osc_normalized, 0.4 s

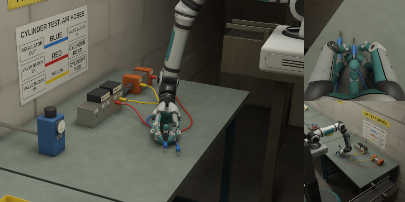R 475 161 16, -25 72 -65, 73 -30 -62, 26, tips 0 -28 146, 27 -9 147, 9 12 146, 12 -17 93, -13 -5 147. Base. Camera -55 1714 826, 33 -87 -37, -93 -37 3

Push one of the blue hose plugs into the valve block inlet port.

[0.000, 0.000, 0.000, 0.000, 0.000, 0.000, 0.75, 0.000, 0.000, 0.000, 0.000, 0.000, 0.000, -0.076, -0.104, -0.068, 0.000, 0.000, 0.000, 0.128, 0.043, -0.073, 0.000, 0.000, 0.000]
